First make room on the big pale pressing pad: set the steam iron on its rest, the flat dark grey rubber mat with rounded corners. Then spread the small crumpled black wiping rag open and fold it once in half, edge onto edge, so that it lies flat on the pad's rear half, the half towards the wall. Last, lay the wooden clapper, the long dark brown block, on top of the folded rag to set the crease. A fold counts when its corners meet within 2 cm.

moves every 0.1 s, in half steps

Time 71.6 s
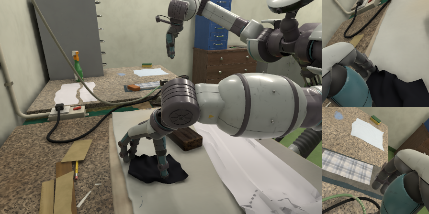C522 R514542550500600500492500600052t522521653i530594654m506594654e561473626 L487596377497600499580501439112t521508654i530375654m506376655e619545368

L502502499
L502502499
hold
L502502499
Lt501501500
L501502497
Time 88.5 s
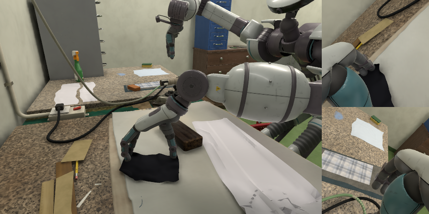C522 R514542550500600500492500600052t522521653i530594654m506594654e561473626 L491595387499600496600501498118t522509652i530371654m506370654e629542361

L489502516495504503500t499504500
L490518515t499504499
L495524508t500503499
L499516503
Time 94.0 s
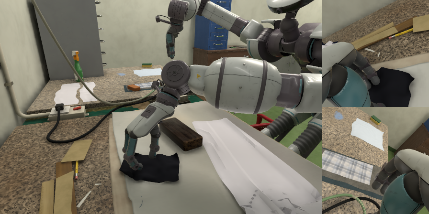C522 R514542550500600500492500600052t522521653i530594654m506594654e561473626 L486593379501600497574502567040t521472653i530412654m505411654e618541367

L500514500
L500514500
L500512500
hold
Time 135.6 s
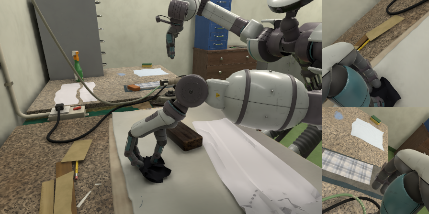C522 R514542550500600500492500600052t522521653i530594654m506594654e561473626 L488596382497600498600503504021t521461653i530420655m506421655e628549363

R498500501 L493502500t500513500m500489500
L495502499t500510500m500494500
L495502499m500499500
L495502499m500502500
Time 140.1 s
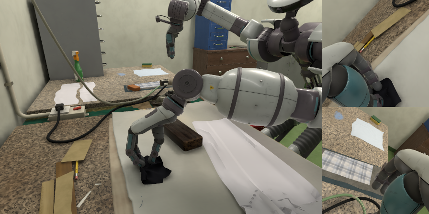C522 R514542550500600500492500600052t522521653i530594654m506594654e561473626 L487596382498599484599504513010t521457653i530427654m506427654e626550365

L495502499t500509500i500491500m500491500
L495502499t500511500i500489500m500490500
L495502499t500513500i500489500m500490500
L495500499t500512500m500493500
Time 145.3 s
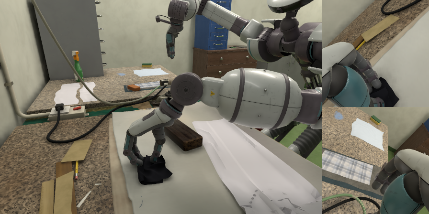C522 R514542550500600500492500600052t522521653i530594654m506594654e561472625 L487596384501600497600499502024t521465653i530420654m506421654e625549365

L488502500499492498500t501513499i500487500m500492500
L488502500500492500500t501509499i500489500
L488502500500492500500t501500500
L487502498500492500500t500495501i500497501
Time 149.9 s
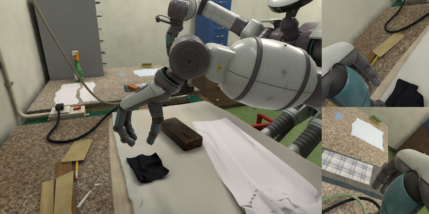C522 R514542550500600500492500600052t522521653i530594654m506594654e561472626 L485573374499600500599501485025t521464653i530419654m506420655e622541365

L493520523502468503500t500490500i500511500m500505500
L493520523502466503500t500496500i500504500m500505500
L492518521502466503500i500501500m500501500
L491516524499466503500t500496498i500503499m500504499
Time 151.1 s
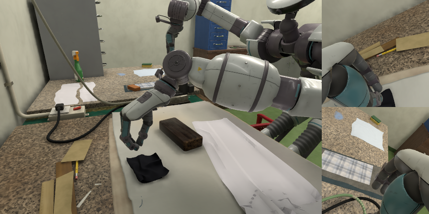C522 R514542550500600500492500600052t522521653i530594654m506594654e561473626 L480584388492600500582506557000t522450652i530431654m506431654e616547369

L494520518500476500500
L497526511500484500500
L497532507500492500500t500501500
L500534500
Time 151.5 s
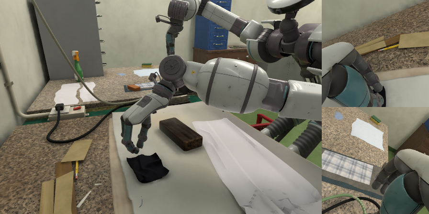C522 R514542550500600500492500600052t522521653i530594654m506594654e561473626 L479590391492600500574506567005t522454653i530430655m506429655e613550372

L500530500
L500528500
L500518500
hold
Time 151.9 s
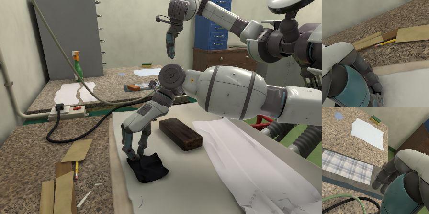C522 R514542550500600500492500600052t522521653i530594654m506594654e561473626 L479595391492600500574506567005t521455653i530430655m506429655e614553372

hold
hold
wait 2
L500504500498504501500
L502506499497508502500
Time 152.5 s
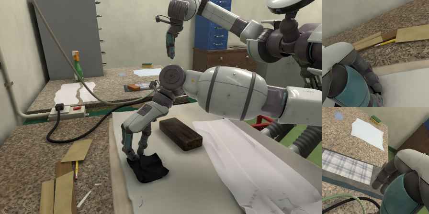C522 R514542550500600500492500600052t522521653i530594654m506594654e561473626 L479596391491600499575507565005t521455653i530430655m506429655e614553372

hold
hold
hold
L501502502502502499500t500502501i500498500m500498500
L504502502503510501500t500506501i500495500m500495500
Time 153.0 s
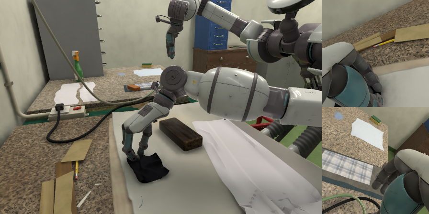C522 R514542550500600500492500600052t522521653i530594654m506594654e561473626 L479596391491600498577508564005t522455653i530430655m506429655e615553371

L507502503503520501500t499510500i500493500m500493500
L510502501502520499500t499510500
L510504501502518499500t499509500
L508502502502514499500
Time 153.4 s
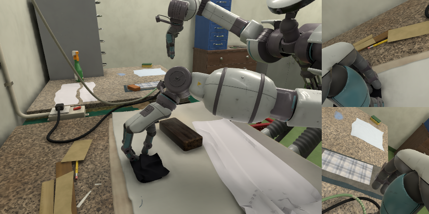C522 R514542550500600500492500600052t522521653i530594654m506594654e561473626 L481596391491600501584507554019t521462653i530423655m506423655e619553369

L507502503502512499500
L504502502
L502502499502502499500
hold
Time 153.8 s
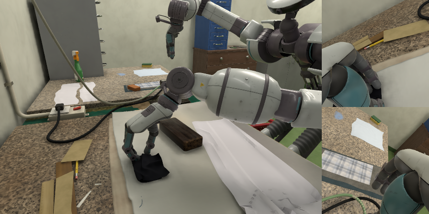C522 R514542550500600500492500600052t522521653i530594654m506594654e561473626 L482596392492600502587506548021t521464653i530422655m506422655e620553368

L500502500t500499500i500503499m500502499
Lt500494499i500505499m500503499
L500502500499500498500t501493499i500505499m500503499
Lt501493499i500504499
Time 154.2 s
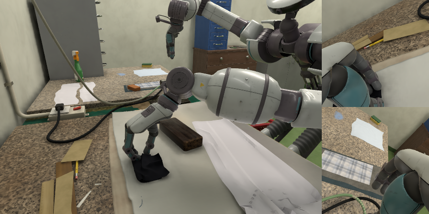C522 R514542550500600500492500600052t522521653i530594654m506594654e561473626 L482596392493600503587505548014t522460652i530427654m506425654e620553368

L498500501499500498500t500497500m500501500
L500500500t499500500i500501500m500501500
Lt500502500i500499500
Li500499501
Lt500502501i500499501
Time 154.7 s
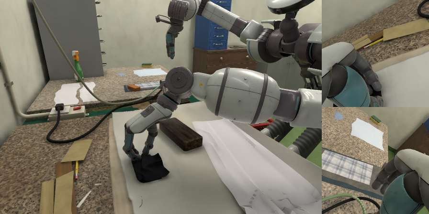C522 R514542550500600500492500600052t522521653i530594654m506594654e561473626 L482596392494600502587504548011t522459652i530428654m506426654e619553369

L501500502502504499500t500505501i500495501m500496501
L501500502502506499500t500511501i500487501m500488501
L503500501502506499500t500515500i500483500m500486500
L504500500502508499500t500514500i500486500m500487500
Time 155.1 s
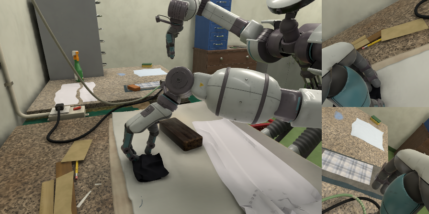C522 R514542550500600500492500600052t522521653i530594654m506594654e561473626 L482596392495600503589503545032t522468653i530416655m506416654e620553368

L503502501502508499500t500510500
L502500499500506500500t500503500
L502500499500504500500m500498500
L504502500501504497500t500500501
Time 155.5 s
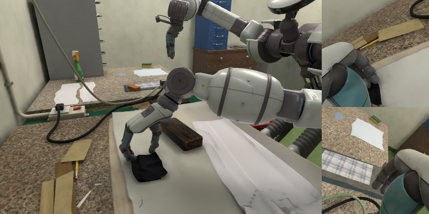C522 R514542550500600500492500600052t522521653i530594654m506594654e561473626 L483596392495600504591503541047t522476653i530409655m506409654e621553368

L503502501501506497500
Lm500501500
L502502499500502500500t499501500m500501500
hold
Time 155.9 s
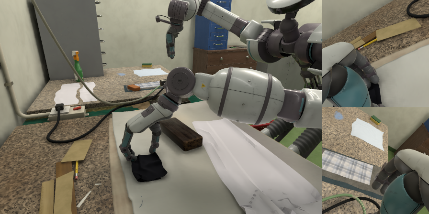C522 R514542550500600500492500600052t522521653i530594654m506594654e561473626 L483596392496600504592502539046t522475654i530408655m506408654e621553368

hold
hold
L500482500
L500462500
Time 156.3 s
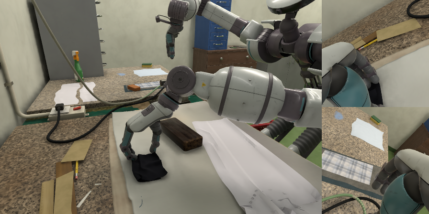C522 R514542550500600500492500600052t522521653i530594654m506594654e561473626 L484594392496600504592502539047t521475653i530408655m506409654e621552367

L500448496500506500500
L502450492500512500500
L505458481498518501500
L505470474497524499500
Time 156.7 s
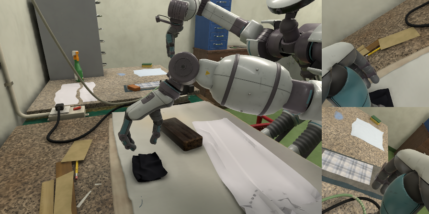C522 R514542550500600500492500600052t522521653i530594654m506594654e561473626 L484585390497600504595502531047t521476653i530408655m506409654e621549366

L505474469497530499500
L503474470499532498500e511482491
L505476469499530498500
L506476471497530499500
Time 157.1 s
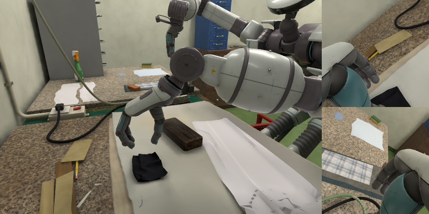C522 R514542550500600500492500600052t522521653i530594654m506594654e561474626 L485579383499600502600501507047t521476653i530408655m506409654e623545365

L507476470497530499500
L507476470497530499500
L506476471499530498500
L505476474499530498500
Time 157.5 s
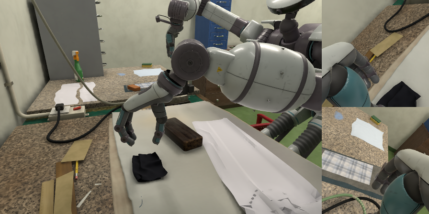C522 R514542550500600500492500600052t522521653i530594654m506594654e561473626 L487574377500600501599500484047t521476653i530408655m506409654e623544364

L503480477500524500500
L503486482500518500500
L503494489
hold
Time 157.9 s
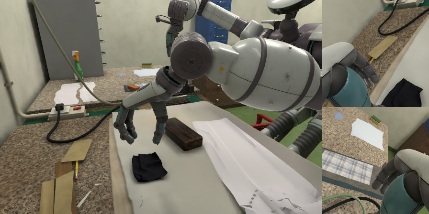C522 R514542550500600500492500600052t522521653i530594654m506594654e561473626 L487571373500600501596501474047t521476653i530408655m506409654e621543365

hold
L494510501499492503500
L488522503499484505500
L486532504500478507500e515510493
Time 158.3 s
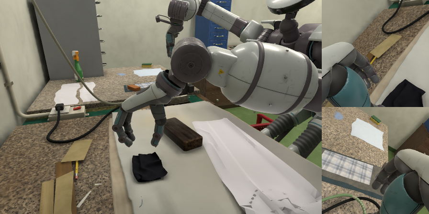C522 R514542550500600500492500600052t522521653i530594654m506594654e561474626 L486574374498600500598502479047t521476653i530408655m506409654e622544365

L483536503499474510500
L481538504500470512500
L481540507500470512500
L480538505500474512500
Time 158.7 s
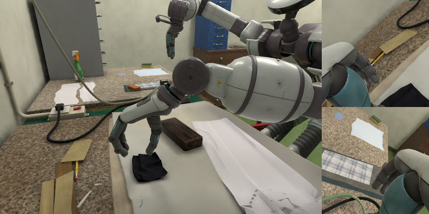C522 R514542550500600500492500600052t522521653i530594654m506594654e561473626 L482581374491600499600509500047t521476653i530408655m506409654e625547364

L483536506499478510500
L490534503500486507500
L497530502499492503500
L499528498
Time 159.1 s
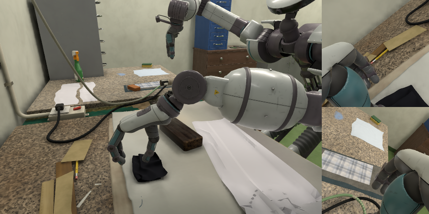C522 R514542550500600500492500600052t522521653i530594654m506594654e561473626 L479589375487599498598514511047t521476653i530408655m506409654e625551364

L498528501
L498528501e503506501
L500526500e504504500
hold
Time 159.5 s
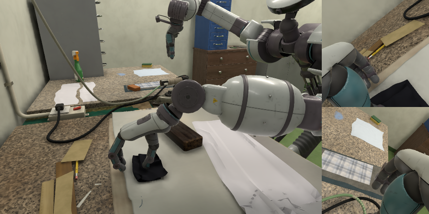C522 R514542550500600500492500600052t522521653i530594654m506594654e561473626 L479595375487599498598514511047t521476653i530408655m506409654e626553365

L500504500
hold
hold
L492500498
L484500496
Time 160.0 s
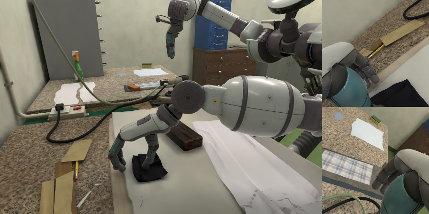C522 R514542550500600500492500600052t522521653i530594654m506594654e561473626 L479595375487599498598514511047t521476653i530408655m506409654e625553365

L479500496t501500500
L482500497
L489500497
hold
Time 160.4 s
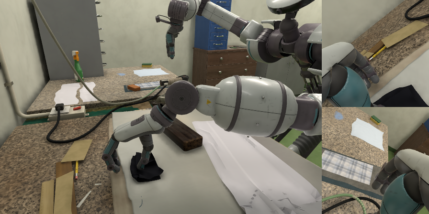C522 R514542550500600500492500600052t522521653i530594654m506594654e561473626 L475595374487599498598513511047t522476653i530408655m506409654e622553367

Lt500499500
hold
L500498500t500501500i500498500m500498500
L500484500t500506500i500495500m500494500
L500466500t500510500i500492500m500491500
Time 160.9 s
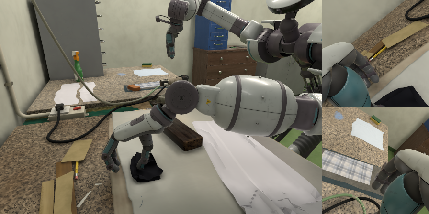C522 R514542550500600500492500600052t522521653i530594654m506594654e561473626 L475594374487599498598514511050t522477653i530406655m506407654e622553367

L502454499500502500500t500511500i500490500m500490500
L506452499501504497500t500507500i500493500
L517450494500510493500
L527448491501516490500e504466491
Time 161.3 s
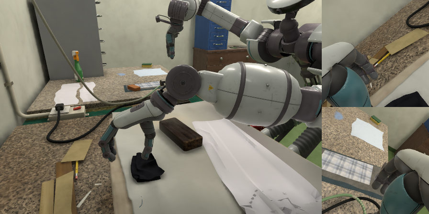C522 R514542550500600500492500600052t522521653i530594654m506594654e561473626 L477584374489599498599512508070t522487653i530397655m506397654e622549366

L532448488502520487500
L535450488502520485500
L529458490502518487500
L521470492501514490500
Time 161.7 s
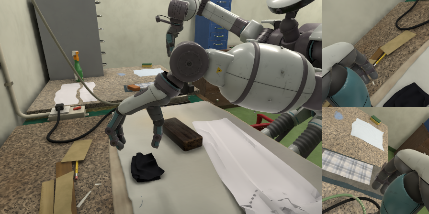C522 R514542550500600500492500600052t522521653i530594654m506594654e561473626 L484573372497600500600503494070t522487653i530397655m506397654e622542365

L511486495
hold
hold
hold
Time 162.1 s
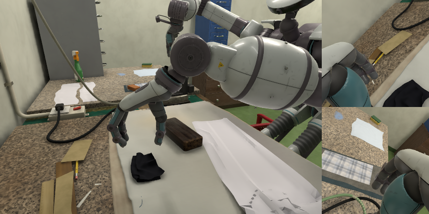C522 R514542550500600500492500600052t522521653i530594654m506594654e561473626 L485571371500600500600500491070t522487653i530397655m506397654e622541365

L495514496499494503500
L490532492500486507500
L487550489500480512500
L485558490499478514500e521526492
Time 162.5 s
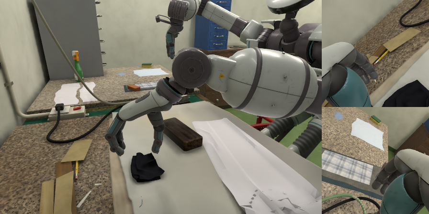C522 R514542550500600500492500600052t522521653i530594654m506594654e561473626 L483577370495600500600505500070t522487653i530397655m506397654e624545364

L486554492498480513500
L490546495499486510500
L493536497499492505500
L496532498499496503500
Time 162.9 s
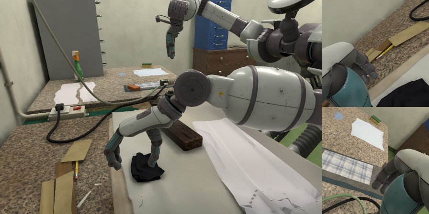C522 R514542550500600500492500600052t522521653i530594654m506594654e561473626 L480588368489599498599512511070t522487653i530397655m506397654e626549364

L497526499
L500526500
L500526500
L500524500
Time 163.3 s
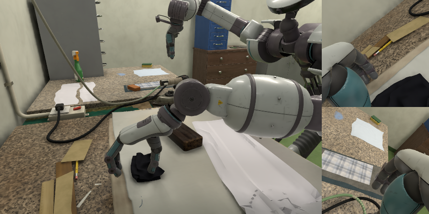C522 R514542550500600500492500600052t522521653i530594654m506594654e561473626 L480593368488599498599512511070t522487653i530397655m506397654e626552364

L500514500
hold
hold
L495502496
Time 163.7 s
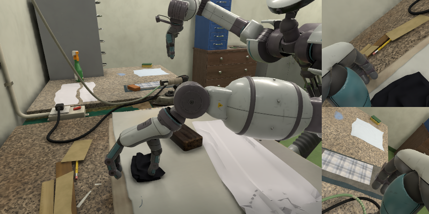C522 R514542550500600500492500600052t522521653i530594654m506594654e561473626 L480594368488599498599512511070t522487653i530397655m506397654e627552364

L489502493
L485500490
L484500493
hold
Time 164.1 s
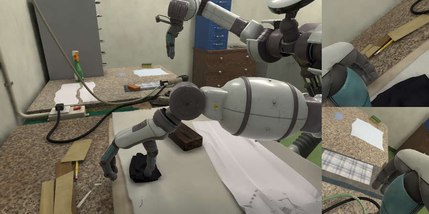C522 R514542550500600500492500600052t522521653i530594654m506594654e561473626 L477595367488599499599512511071t522488653i530397655m506397654e624552366

L496500498
Lt499499500
hold
hold
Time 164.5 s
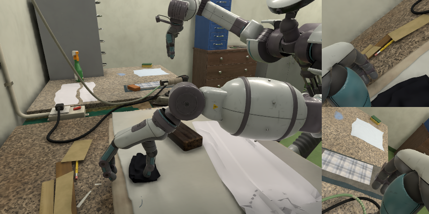C522 R514542550500600500492500600052t522521653i530594654m506594654e561473626 L477594366488599498599512511071t521488653i530397655m506397654e623552366

Lt500499500
hold
L500494500
L500478500
L498466508e498480497
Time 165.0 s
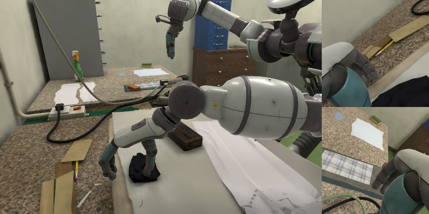C522 R514542550500600500492500600052t522521653i530594654m506594654e561473626 L477594366488599498599512511070t521487653i530397655m506397654e623552366

L492466526500504500500
L487476545499508498500
L484490559499512498500
L483502557501512497500
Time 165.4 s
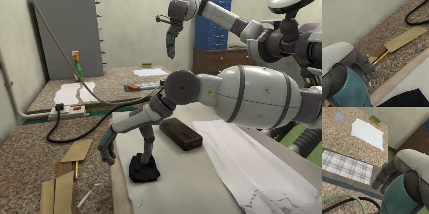C522 R514542550500600500492500600052t522521653i530594654m506594654e561473626 L475587375488599498599512506070t521487653i530397655m506397654e620549367

L486512543501510497500
L490516527
L497522514500502500500
L499524505
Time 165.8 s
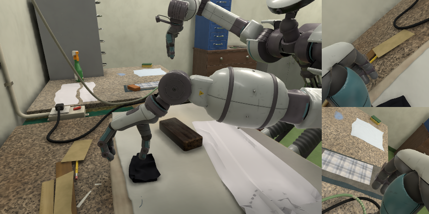C522 R514542550500600500492500600052t522521653i530594654m506594654e561473626 L473591381490599499599510501070t521487653i530397655m506397654e618551369

L500524500
L500520500
L502512499
hold
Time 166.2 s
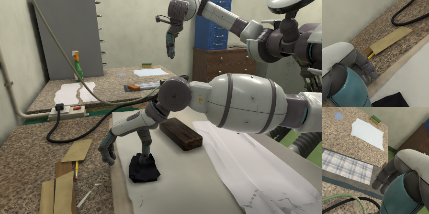C522 R514542550500600500492500600052t522521653i530594654m506594654e561473626 L473595382490599499599510501070t521487653i530397655m506397654e618553370

L500500500
Lt500501500
L498500501
L498500504
L496498509e496494500
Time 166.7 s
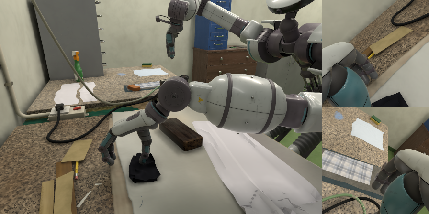C522 R514542550500600500492500600052t522521653i530594654m506594654e561473626 L473595382490599499599510501070t521487653i530397655m506397654e618553370

L496498512e496494500
L496498509e497496502
hold
L498500501
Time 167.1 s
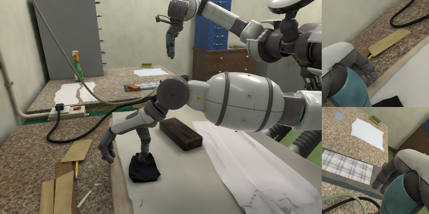C522 R514542550500600500492500600052t522521653i530594654m506594654e561473626 L472594384490599499599510501070t521487653i530397655m506397654e617552370

hold
hold
L500480500i500499500m500499500
L501458502t500504500i500496500m500496500
